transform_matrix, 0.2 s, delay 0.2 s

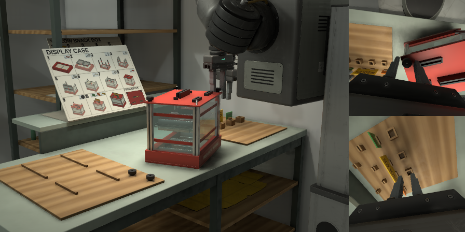R 642 -318 147, 0 0 -100, -100 0 0, 20. L 470 -94 228, 0 0 -100, -4 100 0, 39. Base. Camera -587 957 454, 76 -61 -22, -63 -78 0
right matrix: -0.001 -1.000 0.000 0.642 -1.000 0.001 0.000 -0.318 0.000 0.000 -1.000 0.147; gripper: 0.020
left matrix: -0.999 -0.035 -0.002 0.470 -0.035 0.999 -0.001 -0.094 0.002 -0.001 -1.000 0.228; gripper: 0.039
base: 0.000 0.000 0.000

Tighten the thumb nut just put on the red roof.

right matrix: -0.001 -1.000 -0.001 0.642 -1.000 0.001 0.000 -0.318 0.000 0.001 -1.000 0.147
left matrix: -1.000 -0.026 -0.004 0.471 -0.026 1.000 -0.002 -0.094 0.004 -0.002 -1.000 0.228; gripper: 0.034
